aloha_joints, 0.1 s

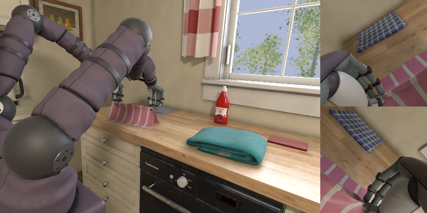R joints -21 49 17 82 -66 40 58, 706 116 99, 0 0 -100, 97 24 0, 0, tips 15 32 140, 21 45 140, 3 43 141, -13 43 136, -27 44 121. L joints -8 20 -15 107 -53 22 47, 651 347 101, 1 0 -100, -97 -24 -1, 0, tips 16 -33 140, 22 -46 141, 3 -41 140, -13 -43 136, -27 -44 121. Torso joints 506. Camera -65 -566 326, 76 62 -21, 64 -77 4
[-0.141, 0.342, -0.254, 1.864, -0.919, 0.375, 0.825, 0.00, 0.016, -0.033, 0.140, 0.022, -0.046, 0.141, 0.003, -0.041, 0.140, -0.013, -0.043, 0.136, -0.027, -0.044, 0.121, -0.363, 0.857, 0.293, 1.424, -1.151, 0.697, 1.013, 0.00, 0.015, 0.032, 0.140, 0.021, 0.045, 0.140, 0.003, 0.043, 0.141, -0.013, 0.043, 0.136, -0.027, 0.044, 0.121, 0.506]

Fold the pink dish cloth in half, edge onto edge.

[-0.199, 0.173, -0.246, 1.992, -0.935, 0.459, 0.841, 0.00, 0.016, -0.050, 0.134, 0.019, -0.036, 0.136, 0.004, -0.038, 0.139, -0.013, -0.043, 0.136, -0.027, -0.045, 0.121, -0.382, 0.694, 0.302, 1.598, -1.122, 0.714, 1.055, 0.00, 0.017, 0.049, 0.135, 0.020, 0.038, 0.137, 0.004, 0.038, 0.138, -0.013, 0.043, 0.136, -0.027, 0.045, 0.121, 0.506]
